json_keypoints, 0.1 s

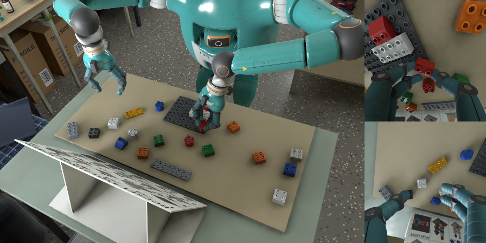R 508 -234 159, 0 0 -100, -27 96 0, 54, tips 0 -36 146, 12 35 146, -12 35 146. L 465 68 49, 15 -23 -96, 53 84 -12, 15, tips 0 15 145, 12 -21 148, -12 -12 146. Base. Camera 1056 305 784, -59 -31 -75, -38 92 -8
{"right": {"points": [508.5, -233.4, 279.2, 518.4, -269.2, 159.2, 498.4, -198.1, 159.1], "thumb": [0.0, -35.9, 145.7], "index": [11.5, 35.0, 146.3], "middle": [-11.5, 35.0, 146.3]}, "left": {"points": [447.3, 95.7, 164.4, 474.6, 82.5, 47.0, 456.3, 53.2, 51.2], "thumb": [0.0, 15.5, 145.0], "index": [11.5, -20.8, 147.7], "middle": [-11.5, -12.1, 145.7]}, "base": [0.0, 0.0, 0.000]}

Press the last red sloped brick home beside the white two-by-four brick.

{"right": {"points": [508.7, -233.4, 278.4, 518.5, -269.4, 158.5, 498.4, -198.0, 158.4], "thumb": [0.0, -36.2, 145.8], "index": [11.5, 35.4, 146.4], "middle": [-11.5, 35.4, 146.4]}, "left": {"points": [442.7, 88.5, 164.3, 468.2, 71.5, 47.8, 460.2, 53.2, 50.5], "thumb": [0.0, 12.7, 144.0], "index": [11.5, -14.3, 146.1], "middle": [-11.5, -12.4, 145.7]}, "base": [-0.2, -0.1, 0.000]}
